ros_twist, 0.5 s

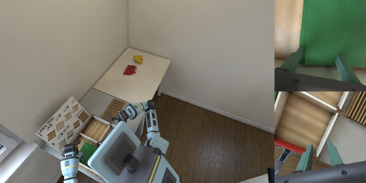R 418 -279 982, 21 0 -98, 62 -77 13, 32. L 615 71 832, -10 0 -99, -99 -3 10, 75. Base. Camera 52 219 2191, 26 -59 -77, -90 -44 4

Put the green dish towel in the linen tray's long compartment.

right_twist: {linear: {x: 0.000, y: 0.000, z: 0.000}, angular: {x: 0.00, y: 0.00, z: 0.00}}
right_gripper: {position: 0.032}
left_twist: {linear: {x: 0.000, y: 0.008, z: 0.002}, angular: {x: 0.00, y: 0.00, z: 0.00}}
left_gripper: {position: 0.075}
cmd_vel: {linear: {x: 0.000, y: 0.000}, angular: {z: 0.000}}
